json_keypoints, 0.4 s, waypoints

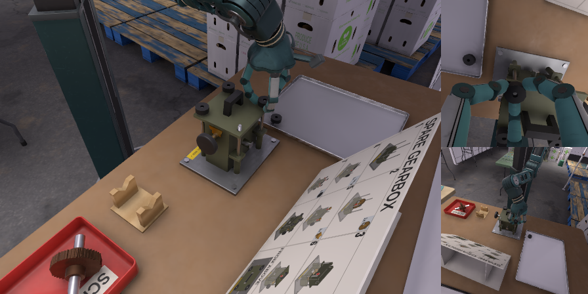R 333 -360 160, 0 -1 -100, -91 -42 0, 24, tips 0 -18 150, 19 11 152, -18 11 151. Base. Camera 120 -893 571, 14 69 -70, 98 -19 1
{"arm": {"points": [332.9, -358.4, 279.7, 353.2, -350.3, 159.6, 313.2, -369.0, 159.7], "thumb": [0.0, -18.1, 149.5], "index": [18.9, 10.9, 151.9], "middle": [-18.4, 10.6, 150.9]}, "base": [0.0, 0.0, 0.000]}

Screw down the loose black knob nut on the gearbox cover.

{"arm": {"points": [331.9, -358.2, 281.5, 356.8, -352.8, 161.5, 306.5, -363.7, 161.6], "thumb": [0.0, 14.0, 127.3], "index": [-25.1, -14.1, 108.0], "middle": [24.6, -14.4, 109.9]}, "base": [-0.1, 0.0, 0.000]}
